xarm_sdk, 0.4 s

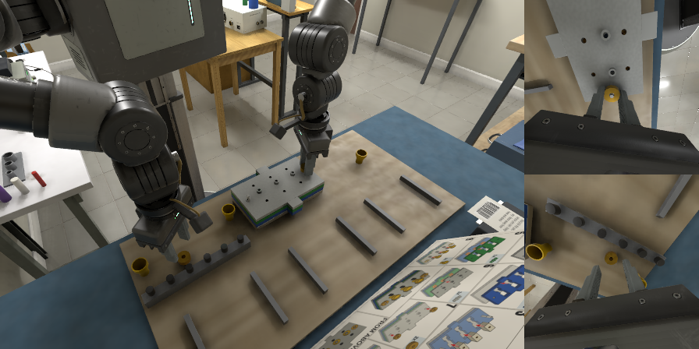R 473 -234 68, 0 0 -100, 51 -86 0, 40. L 499 116 69, 0 0 -100, -85 53 0, 25. Camera 799 -312 554, -52 48 -71, 68 73 -1
right.set_servo_cartesian([473.2, -233.6, 68.1, 180.0, -0.1, 30.4])
right.set_gripper_position(306)
left.set_servo_cartesian([499.1, 115.9, 69.4, -180.0, 0.3, -122.0])
left.set_gripper_position(193)

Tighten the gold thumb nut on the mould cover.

right.set_servo_cartesian([473.6, -234.0, 67.8, 180.0, -0.1, 30.4])
left.set_servo_cartesian([499.8, 114.7, 69.2, -180.0, 0.3, -158.8])
left.set_gripper_position(1)
